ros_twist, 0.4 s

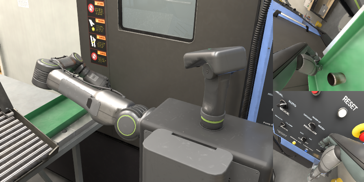R 337 -365 1290, 0 0 -100, 100 0 0, 114, tips 18 -13 147, 25 124 148, 5 125 149, -15 125 145, -33 123 122. L 442 720 978, 40 1 -91, -4 100 0, 0, tips 19 -48 147, 26 -63 149, 5 -64 149, -15 -64 144, -33 -60 130. Camera -669 -224 1754, 75 49 -45, 55 -84 0

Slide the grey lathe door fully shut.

right_twist: {linear: {x: 0.000, y: 0.000, z: 0.000}, angular: {x: 0.00, y: 0.00, z: 0.00}}
right_gripper: {position: 0.114}
right_thumb: {thumb_x: 0.000, thumb_y: 0.000, thumb_z: 0.000}
right_index: {index_x: 0.000, index_y: 0.000, index_z: 0.000}
right_middle: {middle_x: 0.000, middle_y: 0.000, middle_z: 0.000}
right_ring: {ring_x: 0.000, ring_y: 0.000, ring_z: 0.000}
right_little: {little_x: 0.000, little_y: 0.000, little_z: 0.000}
left_twist: {linear: {x: -0.004, y: -0.020, z: 0.000}, angular: {x: 0.00, y: 0.00, z: -0.05}}
left_gripper: {position: 0.000}
left_thumb: {thumb_x: 0.000, thumb_y: 0.000, thumb_z: 0.000}
left_index: {index_x: 0.000, index_y: 0.000, index_z: 0.000}
left_middle: {middle_x: 0.000, middle_y: 0.000, middle_z: 0.000}
left_ring: {ring_x: 0.000, ring_y: 0.000, ring_z: 0.000}
left_little: {little_x: 0.000, little_y: 0.000, little_z: 0.000}
